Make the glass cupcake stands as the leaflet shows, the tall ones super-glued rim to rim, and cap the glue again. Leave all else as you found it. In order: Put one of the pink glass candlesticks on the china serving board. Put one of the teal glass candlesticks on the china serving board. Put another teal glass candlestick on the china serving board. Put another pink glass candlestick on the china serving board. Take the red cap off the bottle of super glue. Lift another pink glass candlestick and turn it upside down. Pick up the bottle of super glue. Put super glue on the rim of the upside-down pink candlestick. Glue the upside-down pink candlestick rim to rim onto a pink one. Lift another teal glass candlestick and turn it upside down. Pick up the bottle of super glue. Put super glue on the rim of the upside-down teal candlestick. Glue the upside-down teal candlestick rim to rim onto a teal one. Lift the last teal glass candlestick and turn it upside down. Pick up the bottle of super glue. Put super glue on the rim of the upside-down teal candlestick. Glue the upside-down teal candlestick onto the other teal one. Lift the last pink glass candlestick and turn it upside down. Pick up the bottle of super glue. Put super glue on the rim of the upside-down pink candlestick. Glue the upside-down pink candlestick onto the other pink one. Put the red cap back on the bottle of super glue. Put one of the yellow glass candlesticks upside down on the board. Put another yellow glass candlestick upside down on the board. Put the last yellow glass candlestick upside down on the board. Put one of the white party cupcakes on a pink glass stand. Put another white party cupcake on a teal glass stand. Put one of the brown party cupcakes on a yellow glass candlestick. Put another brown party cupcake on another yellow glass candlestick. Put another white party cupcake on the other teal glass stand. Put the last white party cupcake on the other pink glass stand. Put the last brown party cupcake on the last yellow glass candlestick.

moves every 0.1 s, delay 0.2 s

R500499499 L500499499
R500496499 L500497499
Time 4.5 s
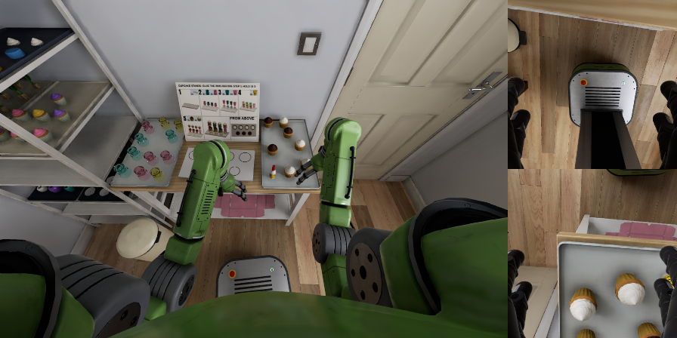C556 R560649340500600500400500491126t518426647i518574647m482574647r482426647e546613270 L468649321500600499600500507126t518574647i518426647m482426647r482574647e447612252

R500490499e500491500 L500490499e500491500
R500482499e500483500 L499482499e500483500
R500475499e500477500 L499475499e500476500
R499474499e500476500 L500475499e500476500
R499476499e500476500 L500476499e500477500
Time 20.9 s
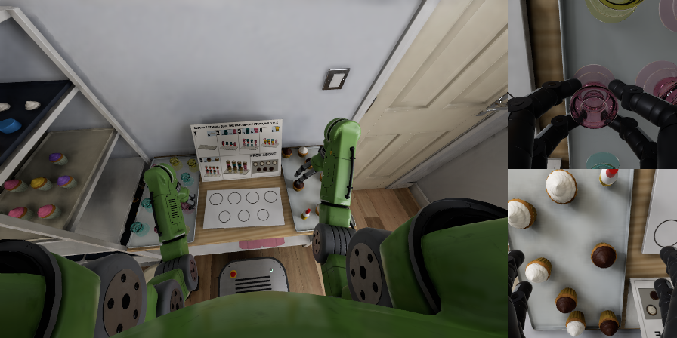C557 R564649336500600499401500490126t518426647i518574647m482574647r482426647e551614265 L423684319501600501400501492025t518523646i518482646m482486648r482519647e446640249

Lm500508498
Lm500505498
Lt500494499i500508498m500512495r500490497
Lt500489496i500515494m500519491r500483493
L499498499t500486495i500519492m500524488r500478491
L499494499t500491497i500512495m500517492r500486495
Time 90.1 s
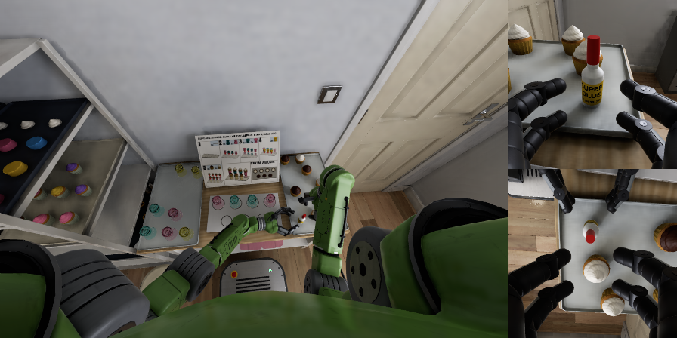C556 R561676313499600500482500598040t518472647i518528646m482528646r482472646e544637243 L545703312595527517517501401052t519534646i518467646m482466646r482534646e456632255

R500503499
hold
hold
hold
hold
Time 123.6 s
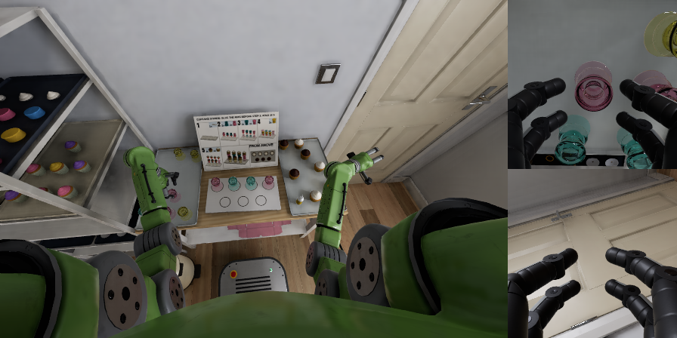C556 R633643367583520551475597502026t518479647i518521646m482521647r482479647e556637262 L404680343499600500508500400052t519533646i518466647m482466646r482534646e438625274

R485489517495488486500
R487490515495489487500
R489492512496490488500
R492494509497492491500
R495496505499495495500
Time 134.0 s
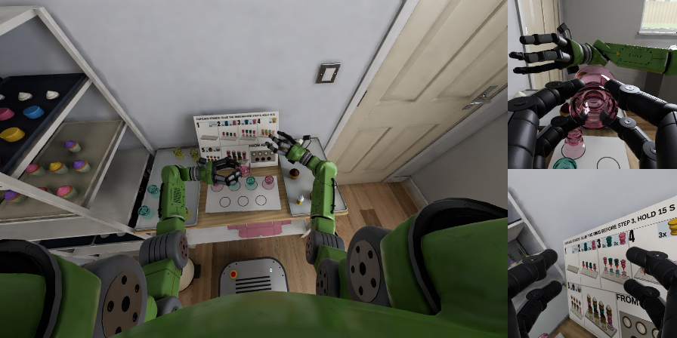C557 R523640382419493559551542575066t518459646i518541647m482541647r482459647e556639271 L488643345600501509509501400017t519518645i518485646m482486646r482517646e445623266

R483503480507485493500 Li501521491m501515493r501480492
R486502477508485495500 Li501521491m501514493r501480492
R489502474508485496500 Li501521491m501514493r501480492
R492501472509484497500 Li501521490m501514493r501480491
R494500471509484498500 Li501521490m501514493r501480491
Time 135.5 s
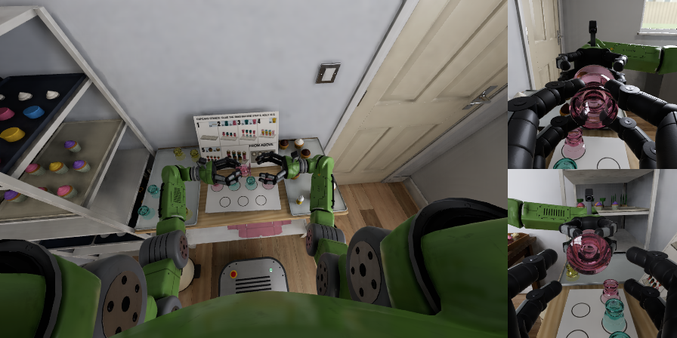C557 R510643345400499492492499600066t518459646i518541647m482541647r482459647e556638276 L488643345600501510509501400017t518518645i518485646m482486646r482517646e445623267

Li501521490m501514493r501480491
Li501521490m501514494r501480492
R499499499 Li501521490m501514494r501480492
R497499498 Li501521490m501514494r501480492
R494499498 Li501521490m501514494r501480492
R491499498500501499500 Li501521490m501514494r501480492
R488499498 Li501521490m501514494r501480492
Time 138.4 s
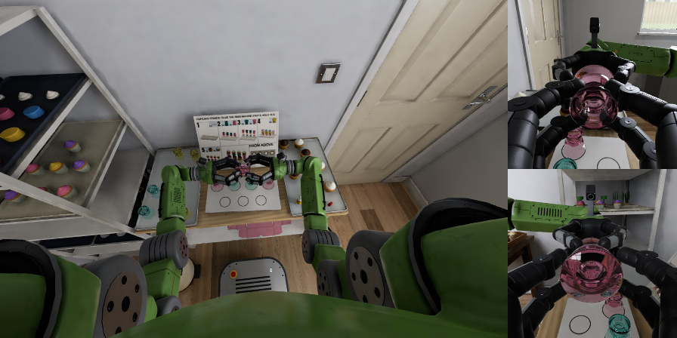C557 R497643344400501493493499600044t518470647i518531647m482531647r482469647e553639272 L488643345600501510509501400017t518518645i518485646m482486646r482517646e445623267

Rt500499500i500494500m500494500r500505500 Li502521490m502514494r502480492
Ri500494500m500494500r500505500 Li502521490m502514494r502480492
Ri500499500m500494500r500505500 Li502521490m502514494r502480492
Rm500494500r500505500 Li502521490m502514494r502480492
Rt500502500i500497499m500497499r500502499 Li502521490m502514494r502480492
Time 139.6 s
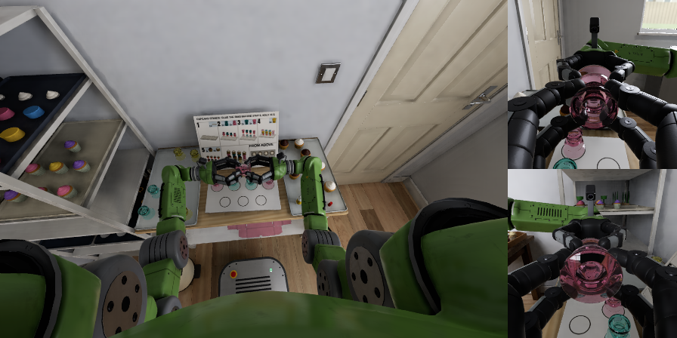C557 R497643344400501493493499600031t519474646i518522647m482519646r482479646e553639272 L488643345600501510510501400017t518518645i518485646m482486646r482517646e445623266

Rt500512497i500480493m500482493r500517494 Li502521490m502514494r502480492
Rt500512496i500479492m500481492r500518494 Li502522490m502514494r502480492
Li502522490m502514494r502480492
Lt500496499i501511496m501507498r501489497
Lt500501500i500500501m500501500r500499500
Li500499500m500499500r500501500
Lt500501500i500498500m500498500r500502500
Lt500502500i500498500m500498500r500502500
Lt500503500i500497500m500497500r500503500
Lt500510500i500488500m500487500r500510500
Lt500515500i500483500m500482500r500518499
Li500484500m500484500
Lt500506501m500490500r500509500
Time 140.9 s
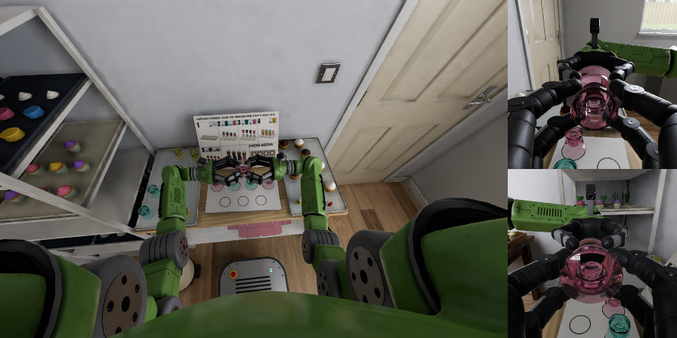C557 R497643344400501493493499600031t519475646i518522646m482519646r482479646e553639272 L488643345600501510510501400034t519527646i518478646m482477646r482525647e445623267

Rm500482494 Lr500502500
hold
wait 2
R501499499 L499499498t500498499i500502500m500502500r500498500
R503499499 L496499498t500494499i500508499m500508499r500493499
R506499500 L492499497t500498500i500501500m500502500r500499500
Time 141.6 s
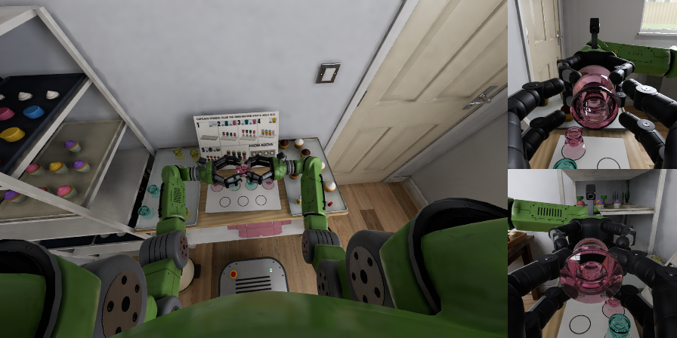C557 R497643344400501493493499600031t519475646i518522646m482518646r482479646e553639272 L488643345600501509509501400055t519536647i518465646m482464646r482536646e445623266

R508498500 L489500497r500499500
R510498500500500499500 L486500496m500497501
R511499500500500498500 L485501496t500501500
R512499501500500495500i501478492m501482493r501517495 L488505493500500501500m500499500
R513498502501499491500 L493510490500500502500
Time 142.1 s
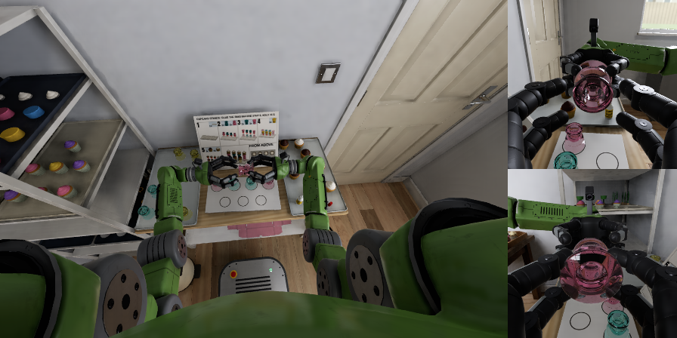C557 R501643344400502493493499600031t519475646i518522646m482518646r482479646e554639273 L482643344600501510510501400051t519533647i518466646m482467647r482533646e443622267

R515498504502499487500 L500515487500499503500
R515499505502500483500 L506519485499499504500
R515499505501500481500 L510522483499499505500
R515499505501500480500 L513524482500498506500
R514498506502500480500 L519525484500498505500
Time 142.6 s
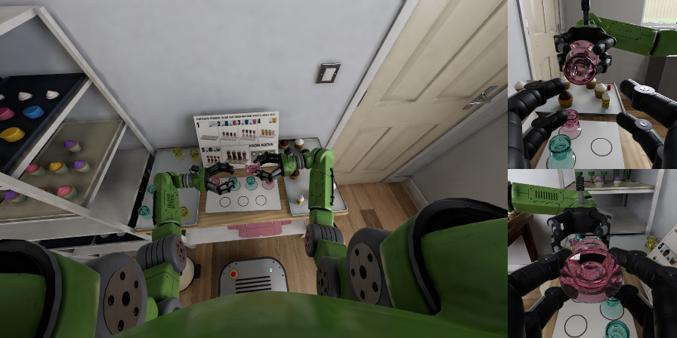C557 R508644347403524493493499600031t519475646i518521646m482518646r482479646e556636277 L481651338599506511511501401052t519534647i518466646m482466647r482533646e445625261

R513498506502499480500 L525524487499498505500
R513499506502499480500 L531523492499498505500
R514499506502500480500 L535522494499498505500
R514499506502500480500 L537522494500499505500
R514499505501500480500 L537522494500498505500
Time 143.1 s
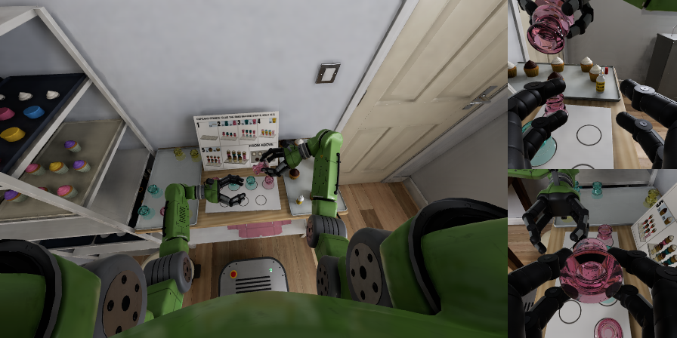C557 R516645350418557494492499600031t519475646i518521646m482518646r482479646e556630283 L494664333598515514514501401052t519534647i518466646m482466647r482533646e450628252

R514499505501500480500 L538523495499498505500
R513499505502499480500i501479491m501483493r501517495 L538522496499498505500
R513499505502499480500 L537520497500498504500
R512499505502500480500 L535518498500498503500
R512499505502500480500 L533514500
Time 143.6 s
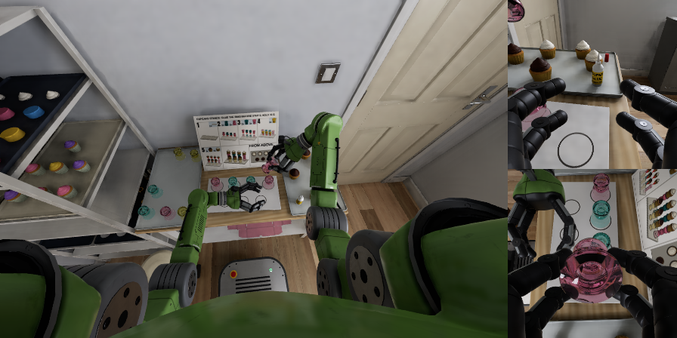C557 R524646354444583495491499600030t519475646i518521646m482518646r482480646e553621286 L514677331596524516516501401052t519534647i518466646m482466647r482533646e453631249

R513499506502500480500t499512496i501479491m501483493r501517495 L532510501500499501500
R513500506502500479500i501479491m501483493r501517495 L532508502
R513500505502500480500i501479491m501483493r501516495 L532508502
R511500504502500482500i501479492m501483493r501516495 L532509502
R509500503501500485500i501479492m501483493r501516495 L531509502
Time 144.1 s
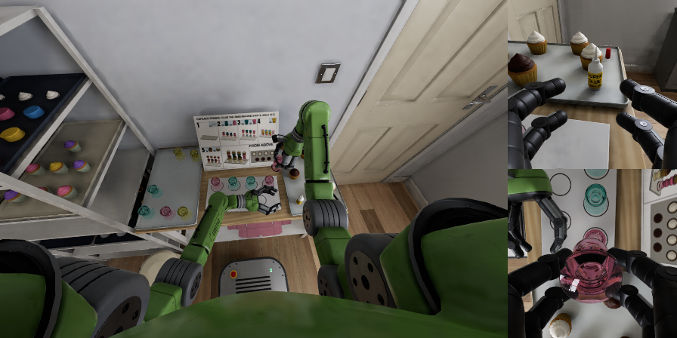C557 R532647357478598498491500600030t519475646i518521646m482518646r482480646e549613288 L532684331595526517517501402052t519534647i518466646m482466647r482533646e455633253

R506500502501500489500i501479492m501483493r501516495 L527508502
R504498502501500493500i501479491m501483493r501516495 L522507502
R502498500501500496500i501479491m501483493r501516495 L516507501
R500499499i501479491m501483493r501516495 L511507501
Ri501479492m501483493r501516495 L507504500
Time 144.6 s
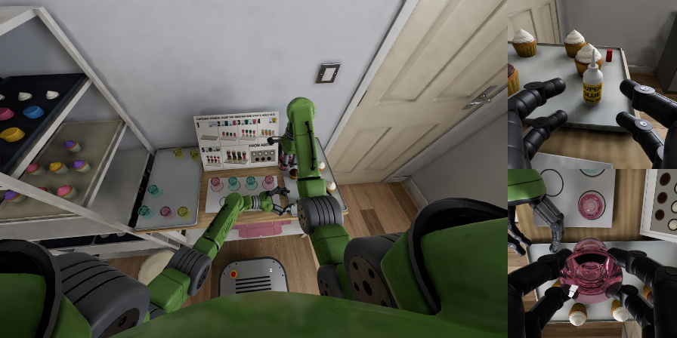C557 R537647359499600500491500600030t519475646i518521646m482518646r482480645e546612289 L546689332595526517517501402052t519534647i518466646m482466647r482533646e460635259

Ri501479492m501483493r501516495 L504501500
Ri501479492m501483494r501516496 L501501499
Ri501479492m501483494r501516496
Ri501479491m501483493r501516495
Ri501479492m501483493r502516495
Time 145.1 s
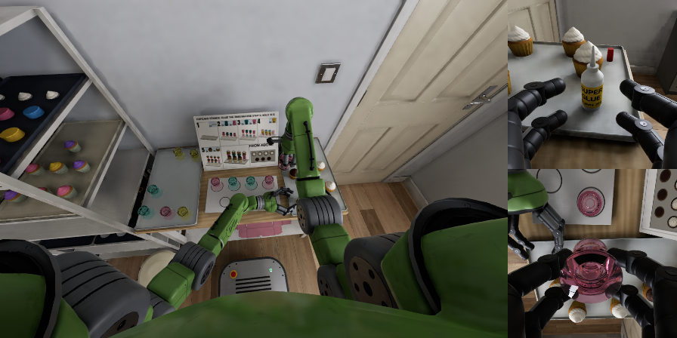C557 R537648359500600500490500600030t519475646i518521646m482518646r482480646e546613289 L548691333595526517518501402052t519534647i518466646m482466647r482533646e461635260

Ri501479492m502483493r502516495
Ri501479492m502483493r502516495
Ri501479492m502483493r502516495
R499498499i502479492m502483493r502516495
Ri502479491m502483493r502516495
Ri502479491m502483493r502516495
Ri502479492m502483493r502516495
Ri502479492m502483493r502516495
Ri502479492m502483493r502516495
Ri502479491m502483493r502516495 L502500500
Ri502479491m502483493r502516495 L504501500
Ri502479491m502483493r502516495 L507502501
Ri502479492m502483493r502516495 L509503501
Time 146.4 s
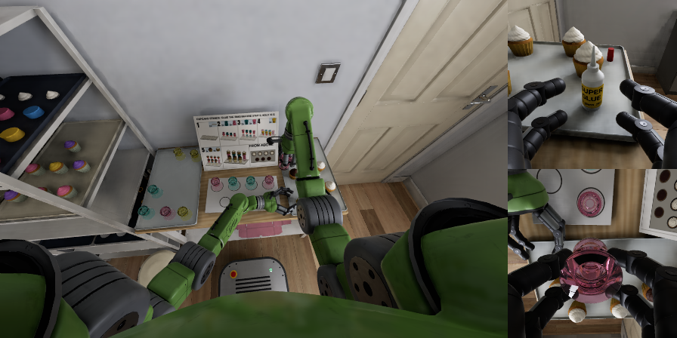C557 R537647359500600500490500600030t519475646i518521646m482518646r482480646e546613289 L549691333595526517518501402052t519534647i518466646m482466647r482533646e461635261

Ri502479492m502483493r502516495 L511504501e508496510
Ri502479492m502483493r502516495 L512504501
Ri502479491m502483493r502516495 L512504502
Ri502479491m502483493r502516495 L511504502
Ri502479491m502483493r502516495 L509503501
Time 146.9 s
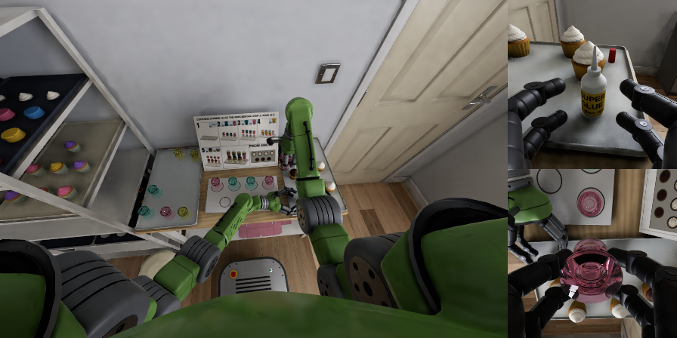C557 R537648359500600500490500600030t519475646i518521646m482518646r482480646e546613289 L555694334595526517518501402052t519534647i518466646m482466647r482533646e465634266

Ri502479492m502483493r502516495 L507502500
Ri502479492m502483493r502516495 L504501500
Ri502479492m502483493r502516495 L502500500
Ri502479491m502483493r502516495
Ri502479491m502483493r502516495
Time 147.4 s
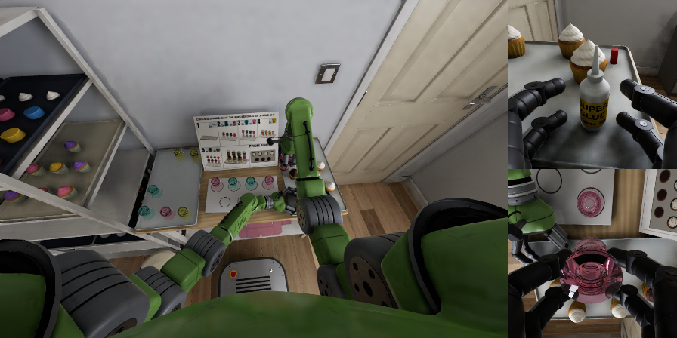C557 R537648359500600500490500600030t519475646i518521646m482518646r482480646e546613289 L559695335595526517518501402052t519534647i518466646m482466647r482533646e467634268

Ri502479492m502483494r502516496
Ri502479492m502483494r502516496
Ri502479492m502483493r502516496
Ri502479492m502483493r502516495
Ri502479492m502483493r502516495 L499500499
Ri502479492m502483493r502516495
Ri502479492m502483493r502516495
Ri502479492m502483493r502516495
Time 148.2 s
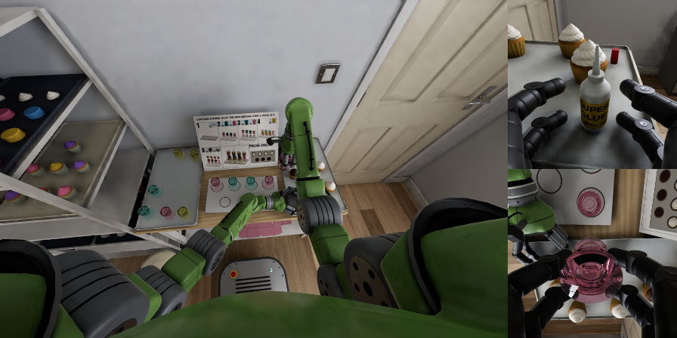C557 R537648359500600500490500600030t519475646i518521646m482518646r482480646e546613289 L559695335595526517518501402052t519534647i518466646m482466647r482533646e467634268

Ri502479492m502483493r502515496
Ri502479492m502483493r502515496 Lt500497500i500503500m500503500r500498500
Ri502479492m502483493r502515496 Lt500492500i500508500m500508500r500492500
Ri502479492m502483493r502516495 Lt500488500i500512500m500512500r500489500
Ri502479492m502483493r502516495 Lt500488500i500512500m500512500r500489500
Ri502479492m502483494r502515496 Lt500495500i500505500m500505500r500496500
Ri502479492m502483493r502515496 Lt500496500i500505500m500505500r500496500
Ri502479492m502483493r502515496 Li500502500m500502500r500499500
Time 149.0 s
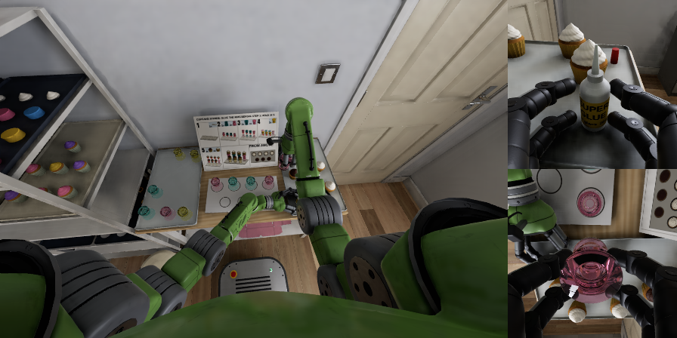C557 R537648359500600500490500600030t519475646i518521646m482518646r482480646e546613289 L559695335595526517518501402027t519521647i518478646m482478647r482523646e467634268

Ri502479492m502483493r502515496 Lt500495499i500506499m500506499r500495499
Ri502479492m502483493r502515496 Lt500499500i500502500m500501500r500497500
Ri502479492m502483494r502515496 Lt500496499i500505499m500505499r500496499
Ri502479492m502483494r502515496 Li500505498m500506498r500495499
Ri502479492m502483493r502515496 Lm500505498r500496499
Ri502479492m502483493r502515496 Lt500497499i500503499m500504499r500497499
Ri502479492m502483493r502515496 Lt500498499m500502499r500498499
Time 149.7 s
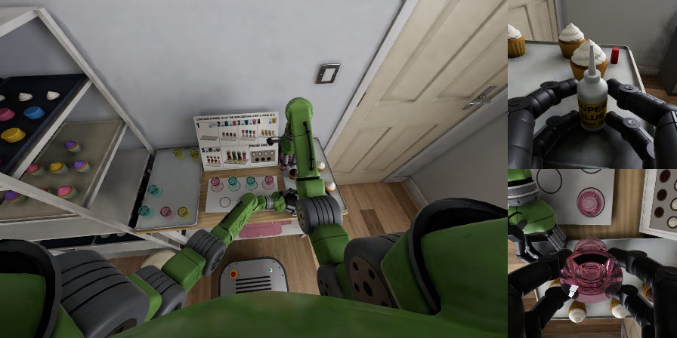C557 R537648359500600500490500600030t519475646i518521646m482518646r482480646e546613289 L559695335595526517518501402022t519519647i518481646m482481646r482521646e467634268

Ri502479492m502483493r502515496 Li500502500
Ri502479492m502483493r502515496
Ri502479492m502483493r502515496 Lt500497499i500504499m500504499r500496499
Ri502479492m502483493r502515496 Lt500496499i500505498m500505499
Ri502479492m502483493r502515496 Lr500495499
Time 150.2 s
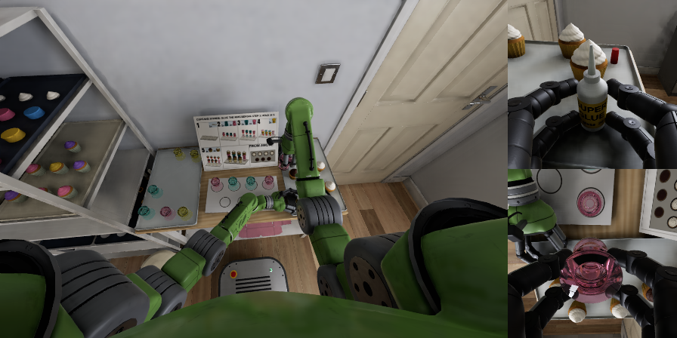C557 R537648359500600500490500600030t519475646i518521646m482518646r482480646e546613289 L559695335595526517518501402023t519519647i518480646m482481646r482521646e467634268

Ri502479492m502483493r502515496
R500497499500500502500i502479492m502483493r502515496 L500497499
R500495499499500504500i502479492m502483493r502515496e503493500 L500495499
R501492498499500506500i502479492m502483493r502515496 L500492499e499498497
R501489497499500509500i502479492m502483493r502515496 L500489499
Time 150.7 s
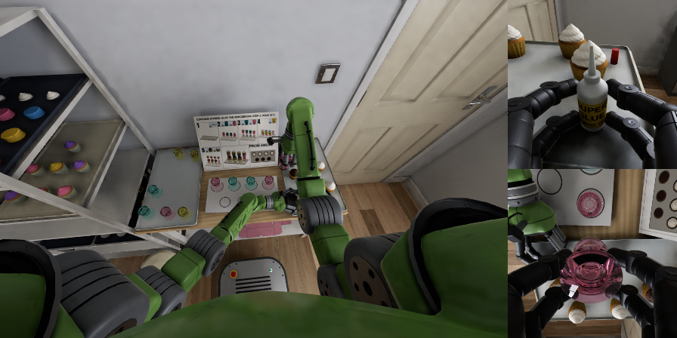C557 R537647359497600500490500600030t519475646i518521646m482518646r482480646e546612289 L559695335595526517518501402022t519518647i518481646m482481646r482521646e467634268

R501487497499500512500i502479492m502483493r502515496 L499487498502500501500
R502485498499500513500i502479492m502483493r502515496 L498483499504501501500
R501486498499500512500i502479492m502483493r502515496 L496484498508501502500
R500487498499500511500i502479492m502483493r502515496 L495484499512502503500
R500490499500500508500i502479492m502483493r502515496 L494485498516502504500
